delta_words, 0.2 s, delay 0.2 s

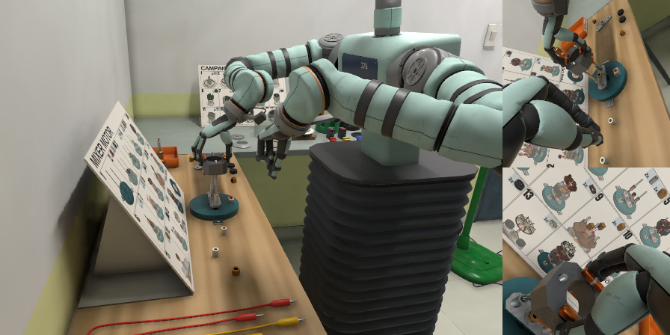R -81 315 855, -1 100 5, -98 0 -21, 53, tips 13 7 105, 20 72 106, 6 72 106. L 50 265 663, 0 100 0, 65 0 -76, 0, tips 11 -35 105, 14 -43 106, 5 -37 60. Base. Camera 452, 1 36 93, 100 -4 0

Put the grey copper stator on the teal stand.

R down 47 tipaway 0 close 14t501521498i499490500m500490498 L right 0 open 1t502495499i501505499m500500500
